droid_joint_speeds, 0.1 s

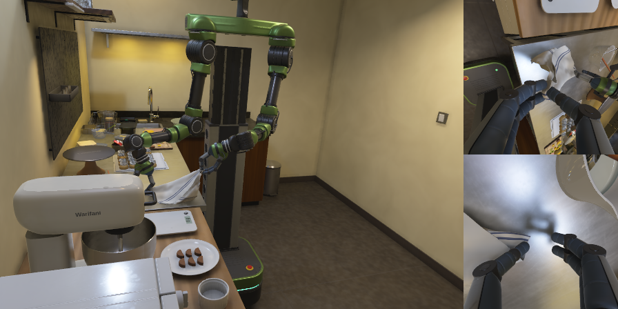R joints 62 2 87 24 -108 54, 278 -538 922, -6 -16 -99, -38 -91 17, 34, tips 0 -27 145, 12 25 147, -12 25 147. L joints -39 17 77 67 -70 108, 402 -252 1052, -21 -45 -87, -17 -86 49, 0, tips 0 17 145, 12 1 146, -12 1 147. Torso joints 830. Camera 1767 -591 1606, -90 30 -31, 30 95 7

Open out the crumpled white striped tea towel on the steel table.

[-0.03, -0.05, 0.27, 0.04, -0.18, 0.12, 0.65, 0.000, 0.000, 0.000, 0.000, 0.000, 0.000, 0.000, 0.000, 0.000, -0.09, -0.16, 0.17, -0.09, 0.16, -0.18, 1.00, 0.000, 0.000, 0.000, 0.000, 0.000, 0.000, 0.000, 0.000, 0.000, 0.000]
